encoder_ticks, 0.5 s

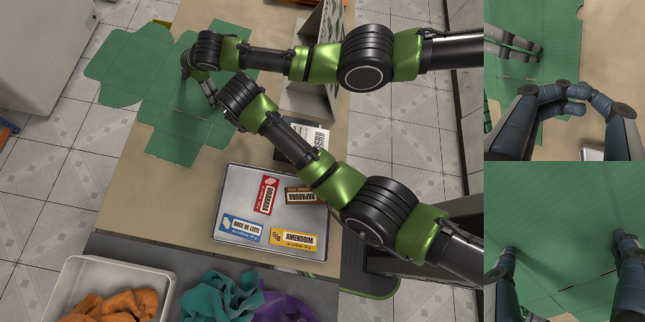R joints 0 55 27 -24 -49 -141, 807 -261 16, 0 0 -100, -87 49 1, 126, tips 0 -77 145, 12 74 147, -12 74 147. L joints -29 47 49 18 -106 16, 662 -164 56, 36 -34 -87, -90 14 -42, 0, tips 0 26 146, 12 19 116, -12 18 115. Torso joints 565. Base. Camera 590 201 727, 3 -34 -94, -97 -24 5
2052,2675,2360,1773,1490,449,126,0,-77,145,12,74,147,-12,74,147,1713,2587,2605,2254,841,2225,0,0,26,146,12,19,116,-12,18,115,565,0,0,2048

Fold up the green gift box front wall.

2035,2628,2442,1792,1459,421,126,0,-74,145,12,73,147,-12,74,146,1713,2588,2605,2254,840,2225,0,0,26,146,12,18,116,-12,18,116,565,0,0,2048
